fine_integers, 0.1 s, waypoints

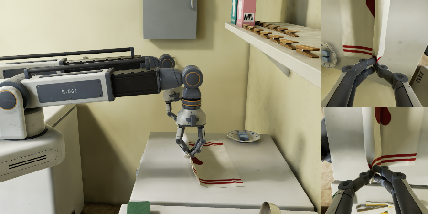R 453 -530 118, 1 0 -100, 79 -61 1, 0, tips 0 -9 146, 12 4 147, -12 4 147. L 655 -269 114, 19 -14 -97, -77 60 -24, 0, tips 0 6 146, 12 -7 148, -12 -6 147. Camera -296 -1256 575, 62 73 -28, 76 -65 -1
45269,-53018,11829,28168,13799,77,0,0,-890,14573,1152,403,14731,-1151,426,14676,65518,-26889,11388,-13265,27072,-3214,0,0,568,14633,1151,-679,14762,-1151,-623,14719

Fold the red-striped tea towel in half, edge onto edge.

43218,-51371,8636,28108,13693,181,0,0,-64,14218,1151,-386,14380,-1151,-169,14422,63533,-25174,8255,-13557,27646,-1700,10,0,-418,14190,1152,172,14393,-1151,80,14400
